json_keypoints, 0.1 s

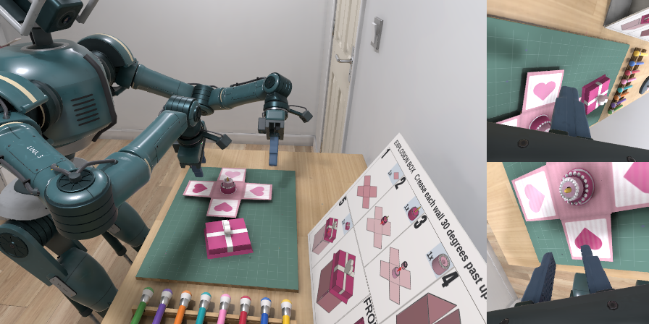R 379 -18 90, 0 44 -90, 1 -90 -44, 33. L 567 8 99, -1 -66 -75, 0 -75 66, 0. Base. Camera 589 -783 541, -11 86 -49, 99 12 -2
{"right": {"points": [378.2, -71.8, 197.7, 378.5, 5.3, 102.0, 378.9, -42.2, 78.4]}, "left": {"points": [568.3, 87.6, 189.2, 566.8, 0.5, 106.1, 566.9, 15.5, 92.8]}, "base": [0.0, 0.0, 0.000]}

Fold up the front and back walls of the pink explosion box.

{"right": {"points": [355.6, -87.4, 188.6, 355.6, 3.1, 105.5, 355.8, -40.3, 75.1]}, "left": {"points": [566.1, 74.0, 184.0, 564.7, -13.3, 101.1, 564.8, 1.6, 87.8]}, "base": [-0.1, -0.2, 0.000]}
